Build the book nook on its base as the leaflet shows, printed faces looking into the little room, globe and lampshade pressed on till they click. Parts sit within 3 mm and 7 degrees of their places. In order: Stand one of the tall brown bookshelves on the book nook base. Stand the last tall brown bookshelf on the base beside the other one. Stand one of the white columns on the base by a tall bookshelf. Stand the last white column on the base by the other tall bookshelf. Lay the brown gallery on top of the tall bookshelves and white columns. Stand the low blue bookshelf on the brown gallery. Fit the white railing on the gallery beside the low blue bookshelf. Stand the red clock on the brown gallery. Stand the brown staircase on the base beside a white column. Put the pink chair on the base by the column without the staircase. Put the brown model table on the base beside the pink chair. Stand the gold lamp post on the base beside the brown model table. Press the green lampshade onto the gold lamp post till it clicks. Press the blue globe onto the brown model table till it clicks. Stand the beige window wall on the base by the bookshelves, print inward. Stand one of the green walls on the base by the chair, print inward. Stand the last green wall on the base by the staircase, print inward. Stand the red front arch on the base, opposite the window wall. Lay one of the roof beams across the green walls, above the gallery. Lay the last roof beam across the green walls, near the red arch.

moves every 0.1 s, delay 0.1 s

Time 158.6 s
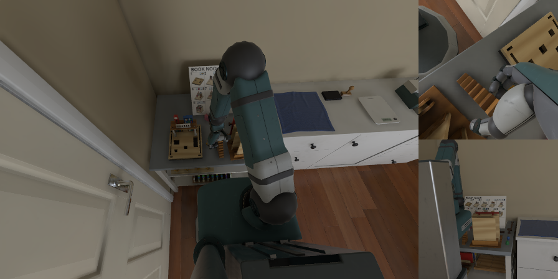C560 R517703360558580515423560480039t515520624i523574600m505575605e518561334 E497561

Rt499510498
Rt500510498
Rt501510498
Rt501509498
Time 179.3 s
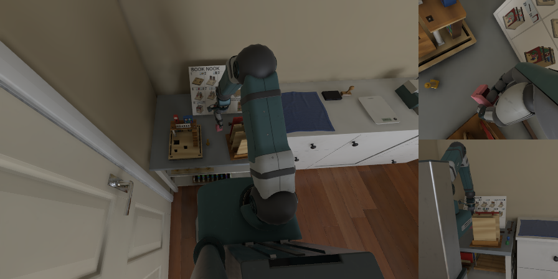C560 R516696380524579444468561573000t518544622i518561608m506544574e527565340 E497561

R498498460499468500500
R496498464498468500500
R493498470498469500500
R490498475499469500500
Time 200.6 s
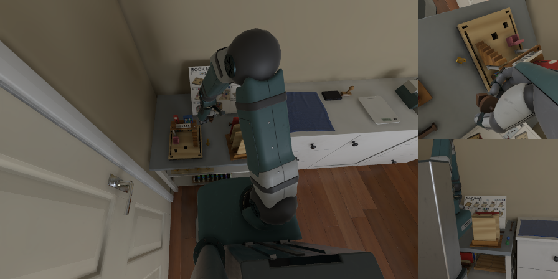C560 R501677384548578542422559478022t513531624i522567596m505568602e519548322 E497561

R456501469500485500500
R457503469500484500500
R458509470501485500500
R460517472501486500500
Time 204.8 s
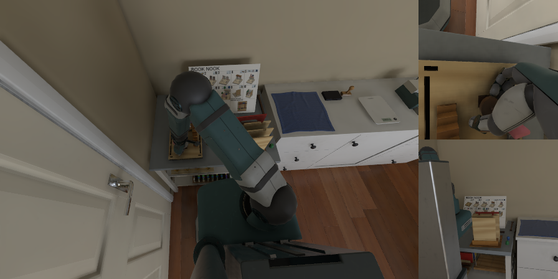C560 R466711360525576560441561447030t518522625i522566596m505568601e489571324 E497561

Rt497500499
hold
Rt499501500
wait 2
R497500497
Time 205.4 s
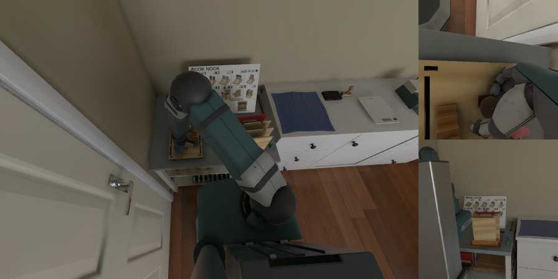C560 R466711360525576560441561447033t515519624i522567596m505568601e489571324 E497561

R495498495500499500500
R497492496m500501500
R500484499500499500500
R507471502500499499500
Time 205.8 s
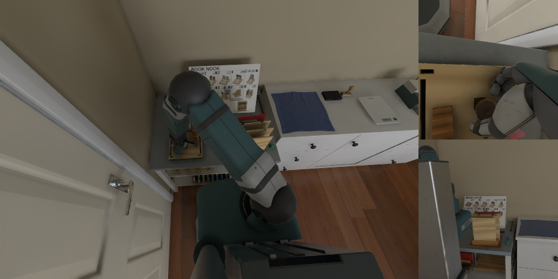C560 R465709358524576560441561446033t515519625i522567596m505568601e489569322 E497561

R517463505499499497500t500501500
R534469512496499494500
R550481519494498492500
R558493521493498492500
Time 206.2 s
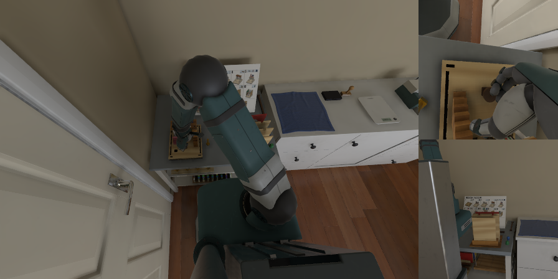C560 R475696362528577558446562443033t515520625i522567596m505568601e497559320 E497561

R558501520492499493500
R546508516493499494500
R532512511495500496500
R517509506497500498500
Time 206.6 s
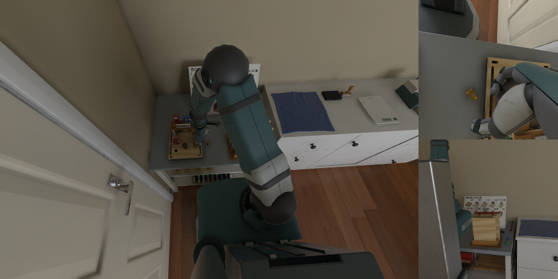C560 R496697369534579551454561436033t515520625i522567596m505568601e508558327 E497561

hold
hold
hold
Rt500509500
Rt500515500
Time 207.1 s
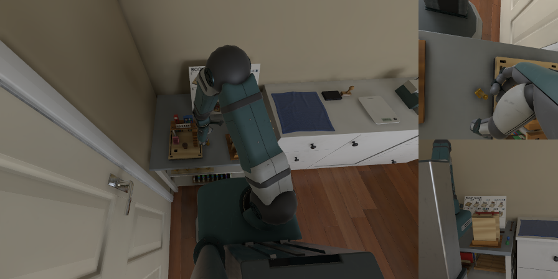C560 R499699370534580549454560435033t515520625i522567596m505568601e510560330 E497561

Rt500517499
Rt501517497
Rt502517496
hold
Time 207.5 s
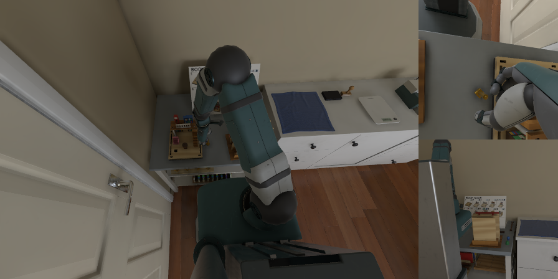C560 R499699370534580549454560435016t515537624i522567596m505568601e510560330 E497561

hold
hold
hold
R501509501500503500500
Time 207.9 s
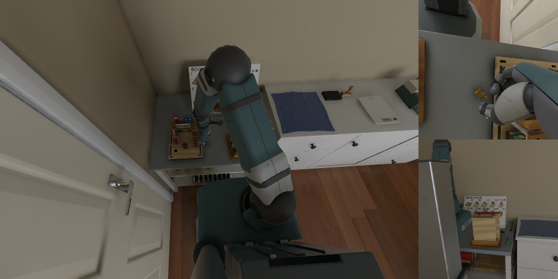C560 R499699370534580549454560435004t517549621i522567596m505568601e510560330 E497561

R502519501500506500500
R501522502
R500519501
R500515500
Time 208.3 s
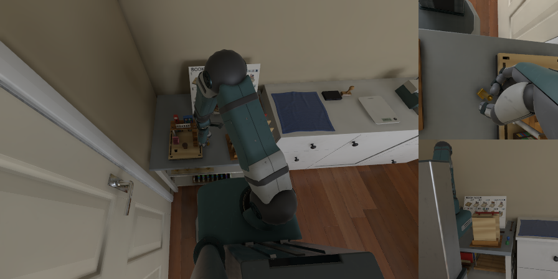C560 R500705370537580547451560437004t517549621i522567596m505568601e509565333 E497561

R501511500500501500500
R502506501
R503503502
hold
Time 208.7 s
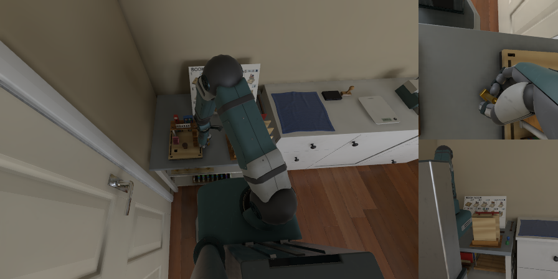C560 R500710370538580547450560437004t517549621i522567596m505568601e508569336 E497561

hold
hold
Rt503510495
hold
Rt502510494
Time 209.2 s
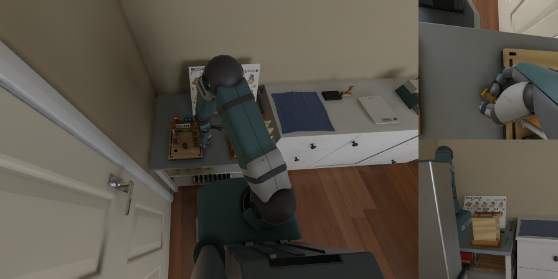C560 R501710371538580547450560438002t517550620i522567596m505568601e508570336 E497561

Rt502508495
Rt502510493
Rt501510493
Rt501509494
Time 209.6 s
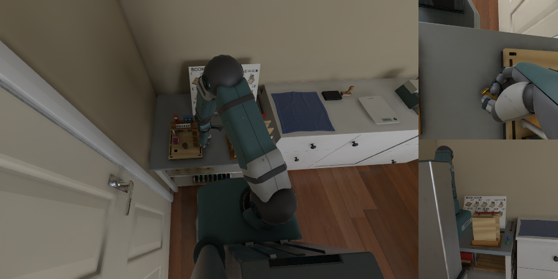C560 R501710371538580547450560438000t520559615i522567595m505569601e508570336 E497561

Rt502508495
hold
Rt501506497
hold
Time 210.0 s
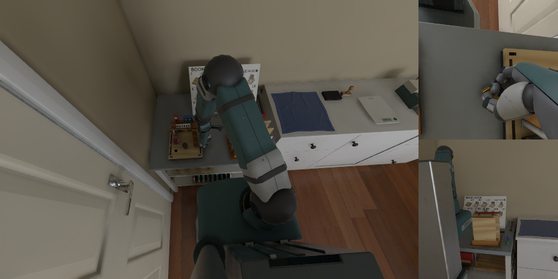C560 R501710371538580547450560438000t522562613i522568595m504569601e508570336 E497561

hold
R500497500
R500492500
R500489500t499496501
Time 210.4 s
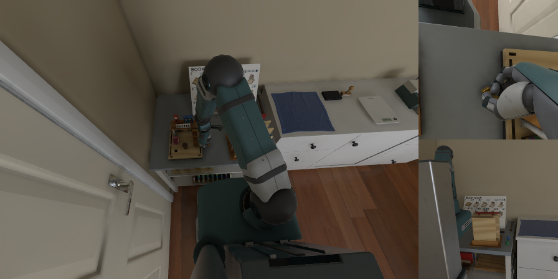C560 R501710371538580547450560438000t523563613i522568595m504570602e508569336 E497561

R500488500t499496501
R500492500
Rt499496501
hold
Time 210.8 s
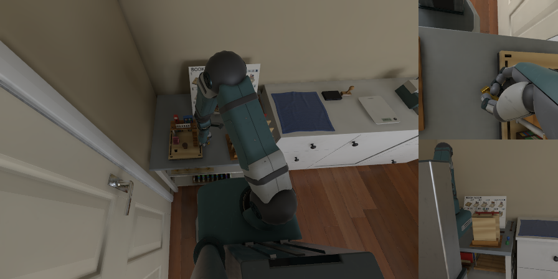C560 R501705371538580547450560438000t523559614i522567595m504569602e509566334 E497561

hold
R498489498500501500500t500502499
R495479493500502500500t501505498
R487477481500505500500
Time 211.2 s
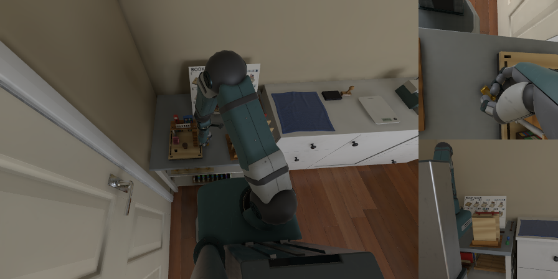C560 R500704370538580547450560438000t522557615i522567596m505569601e509564333 E497561

R478481470499508500500t501504498
R469489463499510499500
R464496463499511499500
R457499473499514499500
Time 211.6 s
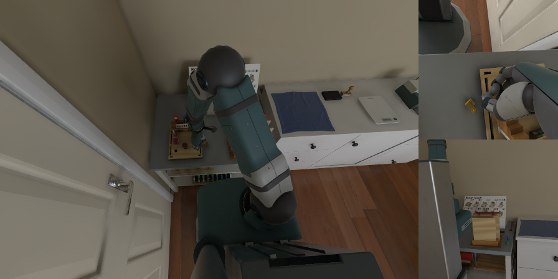C560 R491696359543580542444560443000t523562613i522567596m505569601e504557324 E497561

R451500486499517499500
R449501499500518499500
R452502509500518499500
R459505513500516499500
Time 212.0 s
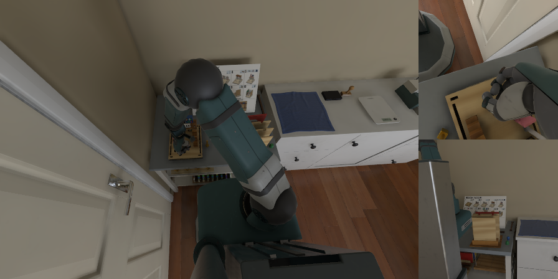C560 R471695351553579530433561457000t523562612i522567596m505569601e493560318 E497561

R468508511500512499500
R480512506500507500500
R491514503501503501500
R498509502501501501500
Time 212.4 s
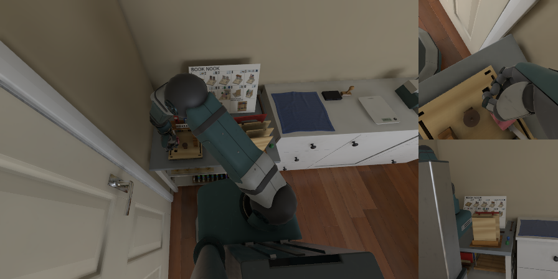C560 R457699354559579519427562470000t523562612i522567596m505569601e487570320 E497561

R500503500
R501501500500500500500
hold
R500500501
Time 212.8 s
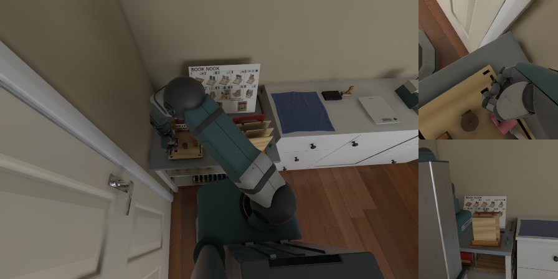C560 R457701355559579519427561471000t523562612i522567596m505569601e485572321 E497561

R500501501500501500500
R500503501500502500500
R499505501500502500500
R499505501500502500500
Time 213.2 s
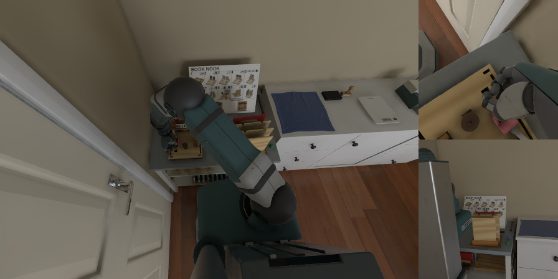C560 R457702355559579518426562472000t523562612i522567596m505569601e485573321 E497561

R499505501500502500500
R500505501500502500500
R500504501
R500504500
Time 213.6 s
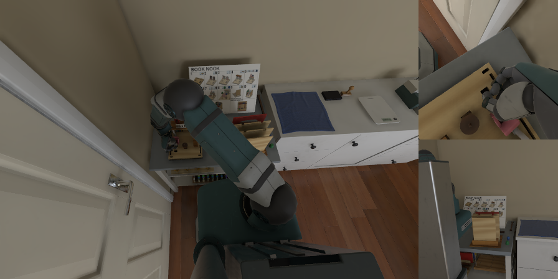C560 R456704355560579516426562475000t523562612i522567596m505569601e485575322 E497561

R500505500
R500505500
hold
hold
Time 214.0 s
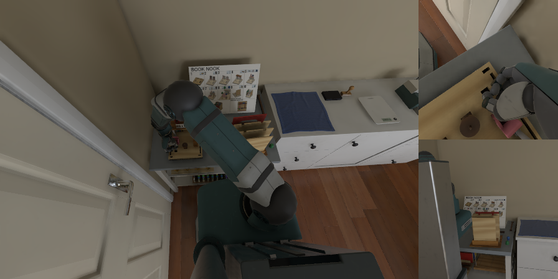C560 R456706355560579516425562475000t523562612i522567596m505569601e484576322 E497561

hold
R500499499
R500499498
hold
hold
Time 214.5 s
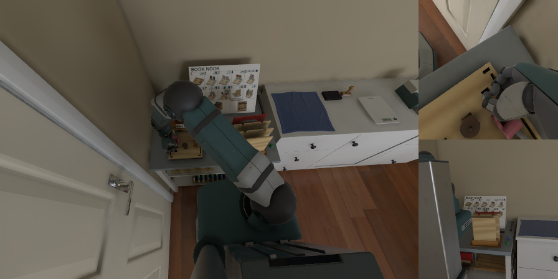C560 R456706355560579516425562475000t523562612i522567596m505569601e484576322 E497561

hold
Rt498493505
Rt498491505
Rt498492505
Rt498493503
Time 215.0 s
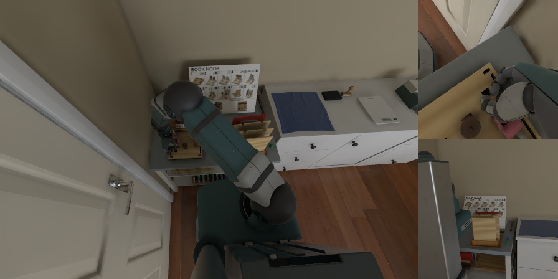C560 R456706355560579516425562475000t521556616i522567596m505569601e484576322 E497561

Rt499493503
Rt499494503
Rt499494502
Rt498496502
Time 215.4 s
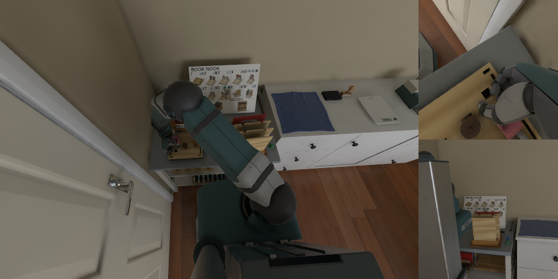C560 R456706355560579516425562475004t520549620i522567596m505569601e484576322 E497561

Rt497497502
Rt497497502
Rt498497502
Rt498497502
hold
hold
Rt500499500
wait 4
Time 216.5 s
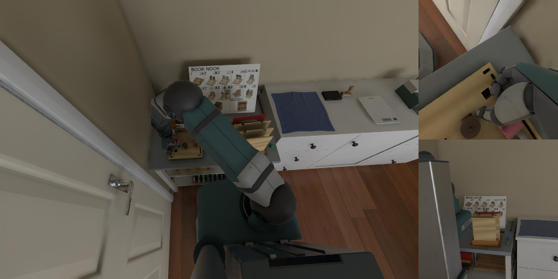C560 R456706355560579516425562475012t515541624i522567596m505569601e484576322 E497561

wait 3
R496499499500499500500
R492498498
R494495498500499500500
R498490500
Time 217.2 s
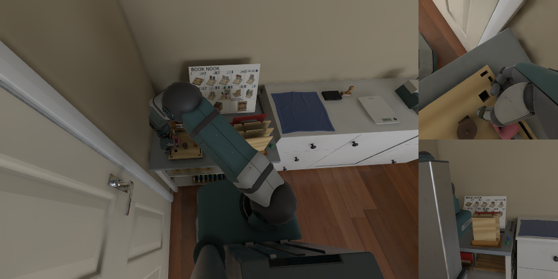C560 R454706354560579516426562474012t515541624i522567596m505569601e483576322 E497561

R500484500
R502481500500499500500
R510481502500496501500
R521483506500493501500
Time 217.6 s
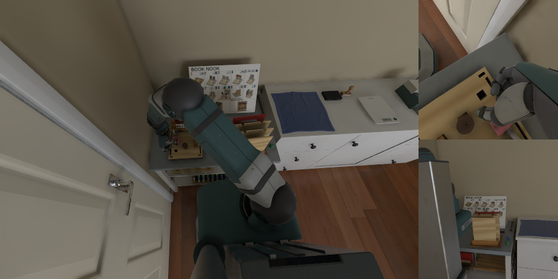C560 R455699355559579518426562473012t515541624i522567596m505569601e485572320 E497561

R536489510500488501500
R548495512500484501500
R554498513500482501500
R555500513500482501500
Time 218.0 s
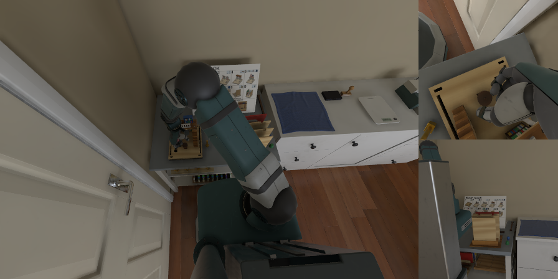C560 R471695359553580530432560459012t516541624i522567596m505569601e493563321 E497561

R553502513500483501500
R550504512501484501500
R540508509500488500500
R528510506500492500500
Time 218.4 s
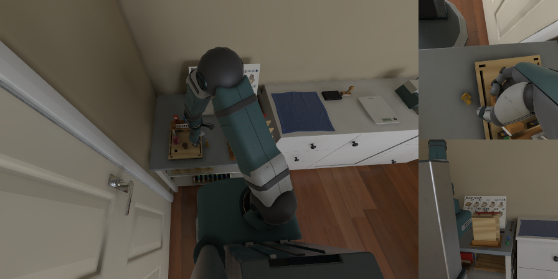C560 R493696365543580542443560444012t516541624i522567596m505569601e505559326 E497561

R514508503500496500500
hold
hold
hold
R501510502500502500500
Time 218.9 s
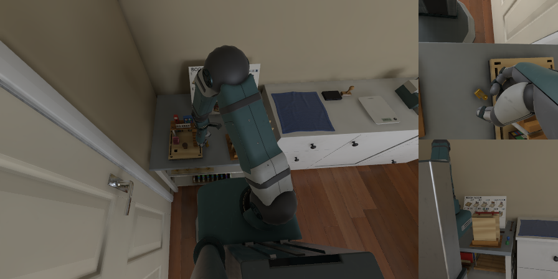C560 R499699367540580545446560441012t516541624i522567596m505569601e509560329 E497561

R502519503500503500500
R501521502
R500519500
R501515500
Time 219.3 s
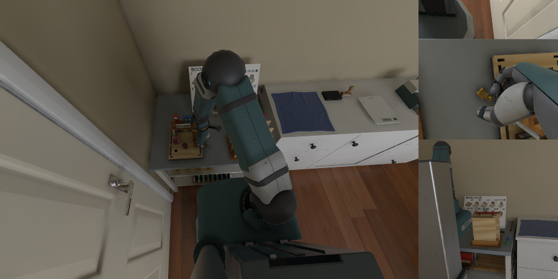C560 R499705367542580543445560442012t516541624i522567596m505569601e507565333 E497561

R501511500
R502506502
R502503502500501500500
R502501501
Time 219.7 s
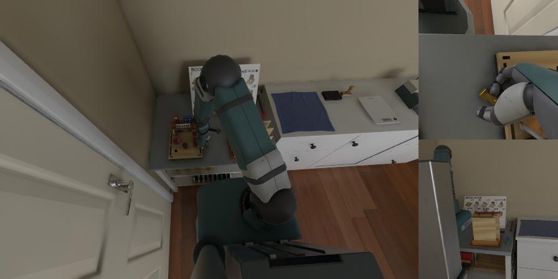C560 R500710368542580543445560442012t516541624i522567596m505569601e507569335 E497561

hold
hold
hold
Rt502511496
hold
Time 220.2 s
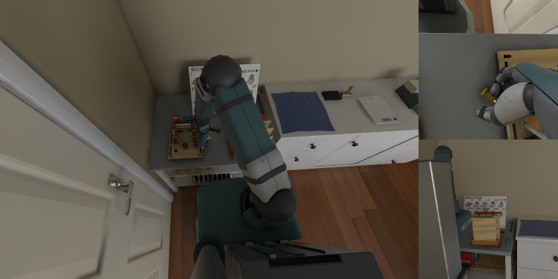C560 R500710368542580543444560443012t516541624i522567596m505569601e507569335 E497561

Rt502511495
Rt502511495
Rt502510495
Rt502510494
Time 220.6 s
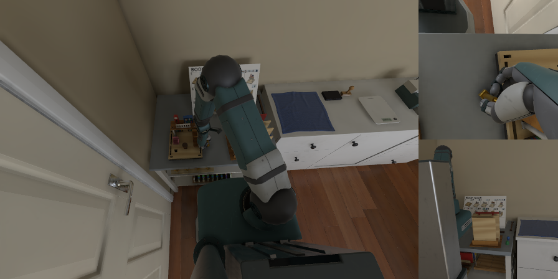C560 R500710368542580543444560443000t518554619i522567595m505569601e507569335 E497561

Rt502510494
hold
Ri500498501
Rt502507496
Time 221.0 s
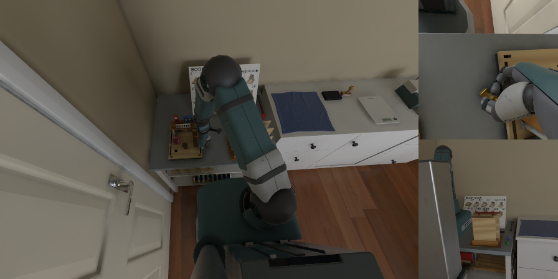C560 R500710368542580543444560443000t519556617i522568595m505569601e507569335 E497561

hold
hold
hold
hold
hold
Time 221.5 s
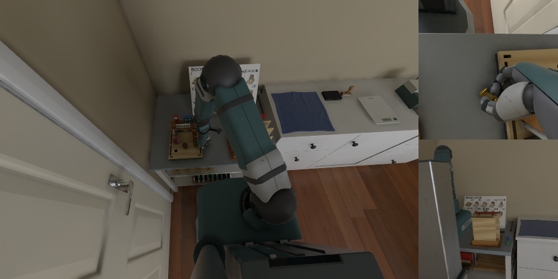C560 R500710368542580543444560443000t520556617i522568595m505569601e507569335 E497561

hold
hold
hold
hold
hold
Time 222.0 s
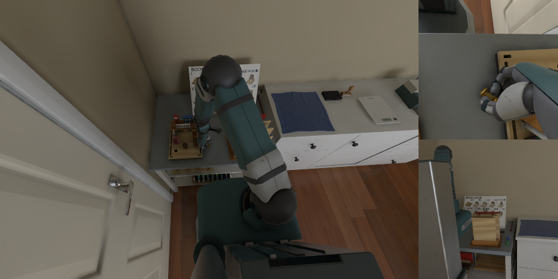C560 R500710368542580543444560443000t520556617i522568595m505569601e507569335 E497561

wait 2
R500496500
R500492500
R500489500
R500488500
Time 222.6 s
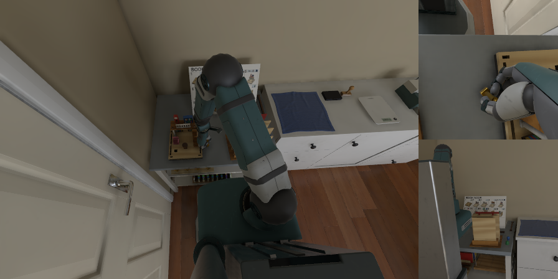C560 R500708368542580543444560443000t520557617i522568595m505569601e507568335 E497561

R500492500
hold
hold
Rt502508496
hold
